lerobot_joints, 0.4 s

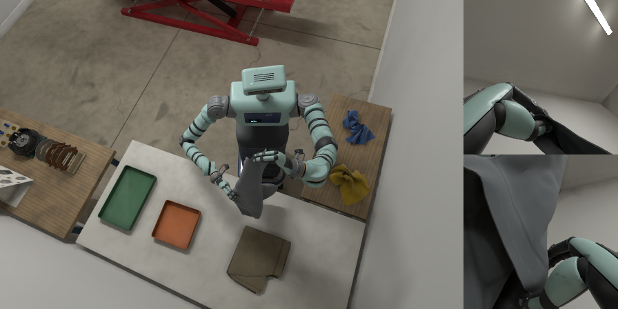R joints 23 46 -15 124 -161 14 -142, 510 -135 327, 66 66 -36, 38 12 92, 45, tips 13 11 105, 17 69 106, 3 68 105. L joints 112 35 -31 47 -37 57 115, 486 -21 802, -8 -98 -17, 2 17 -99, 0, tips 13 -36 104, 18 -41 105, 3 -37 105. Torso joints 269. Base. Camera 770 -8 1580, -35 -11 -93, -5 99 -10
{"right_j1.pos": 23.1, "right_j2.pos": 46.4, "right_j3.pos": -15.5, "right_j4.pos": 124.0, "right_j5.pos": -160.6, "right_j6.pos": 14.1, "right_j7.pos": -141.9, "right_grip.pos": 56, "right_thumb_x.pos": 12.8, "right_thumb_y.pos": 10.9, "right_thumb_z.pos": 104.8, "right_index_x.pos": 17.4, "right_index_y.pos": 69.1, "right_index_z.pos": 105.6, "right_middle_x.pos": 3.3, "right_middle_y.pos": 68.1, "right_middle_z.pos": 105.4, "left_j1.pos": 112.4, "left_j2.pos": 34.5, "left_j3.pos": -30.5, "left_j4.pos": 47.1, "left_j5.pos": -36.9, "left_j6.pos": 57.4, "left_j7.pos": 115.0, "left_grip.pos": 0, "left_thumb_x.pos": 12.9, "left_thumb_y.pos": -36.1, "left_thumb_z.pos": 104.1, "left_index_x.pos": 17.6, "left_index_y.pos": -41.4, "left_index_z.pos": 104.9, "left_middle_x.pos": 3.2, "left_middle_y.pos": -36.7, "left_middle_z.pos": 104.5, "t1.pos": 268.9, "forward.pos": 0.0, "left.pos": 0.0, "turn_left.pos": 0.0}

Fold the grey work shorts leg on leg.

{"right_j1.pos": 12.3, "right_j2.pos": 50.5, "right_j3.pos": -11.4, "right_j4.pos": 122.0, "right_j5.pos": -144.8, "right_j6.pos": -11.9, "right_j7.pos": -144.8, "right_grip.pos": 55, "right_thumb_x.pos": 12.7, "right_thumb_y.pos": 11.0, "right_thumb_z.pos": 104.8, "right_index_x.pos": 17.5, "right_index_y.pos": 68.9, "right_index_z.pos": 105.6, "right_middle_x.pos": 3.3, "right_middle_y.pos": 66.7, "right_middle_z.pos": 105.4, "left_j1.pos": 112.4, "left_j2.pos": 34.5, "left_j3.pos": -30.5, "left_j4.pos": 47.1, "left_j5.pos": -36.9, "left_j6.pos": 57.4, "left_j7.pos": 115.0, "left_grip.pos": 0, "left_thumb_x.pos": 17.9, "left_thumb_y.pos": -68.4, "left_thumb_z.pos": 84.3, "left_index_x.pos": 15.4, "left_index_y.pos": -20.4, "left_index_z.pos": 92.3, "left_middle_x.pos": 5.2, "left_middle_y.pos": -26.6, "left_middle_z.pos": 98.0, "t1.pos": 269.0, "forward.pos": -0.1, "left.pos": 0.1, "turn_left.pos": 0.0}
